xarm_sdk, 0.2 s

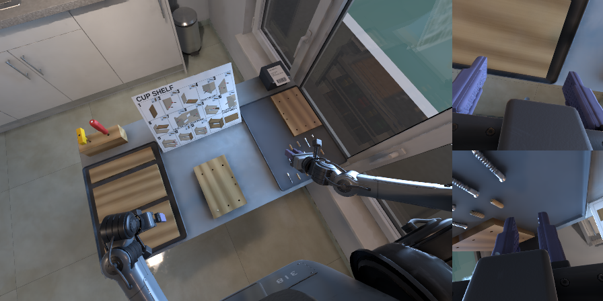R 344 -398 80, 66 -3 -75, 25 95 19, 26. L 300 242 150, 0 0 -100, 0 -100 0, 94. Base. Camera 209 -22 902, 30 -13 -94, -40 -92 0
right.set_servo_cartesian([344.1, -398.2, 80.0, 166.0, 39.5, 156.2])
right.set_gripper_position(236)
left.set_servo_cartesian([300.0, 241.8, 150.4, 180.0, 0.0, 0.0])
left.set_gripper_position(850)
base.move(0.0, 0.0, 0.0)

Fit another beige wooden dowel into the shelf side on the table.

right.set_servo_cartesian([351.1, -417.8, 69.2, 169.9, 45.8, 163.5])
left.set_servo_cartesian([300.0, 242.1, 150.4, 180.0, 0.0, 0.0])
base.move(0.1, 0.0, 0.0)
